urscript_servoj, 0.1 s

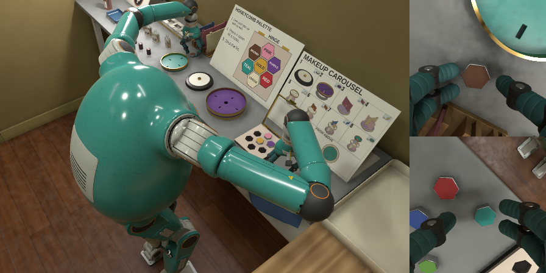R joints 52 83 -39 128 85 -87 -80, 364 -298 857, -3 3 -100, -73 68 4, 43, tips 0 -31 146, 12 29 147, -12 29 147. L joints 68 74 -53 61 -92 81 124, 542 519 825, 1 -1 -100, -53 85 -2, 36, tips 0 27 146, 12 -26 147, -12 -26 146. Torso joints 441. Base. Camera -300 -773 1850, 39 56 -73, 81 -58 -1
servoj([0.9099, 1.4542, -0.6765, 2.2373, 1.4774, -1.5109, -1.4022]) # right
rq_move(169) # right
set_thumb([0.000, -0.031, 0.146]) # right
set_index([0.012, 0.029, 0.147]) # right
set_middle([-0.012, 0.029, 0.147]) # right
servoj([1.1944, 1.2945, -0.9320, 1.0691, -1.5992, 1.4163, 2.1599]) # left
rq_move(182) # left
set_thumb([0.000, 0.027, 0.146]) # left
set_index([0.012, -0.026, 0.147]) # left
set_middle([-0.012, -0.026, 0.146]) # left
set_torso([0.441])
set_base([0.000, 0.000, 0.0000])

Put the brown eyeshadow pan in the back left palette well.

servoj([1.1835, 1.2845, -0.9343, 1.0627, -1.6031, 1.3993, 2.1586]) # left
set_thumb([0.000, 0.028, 0.146]) # left
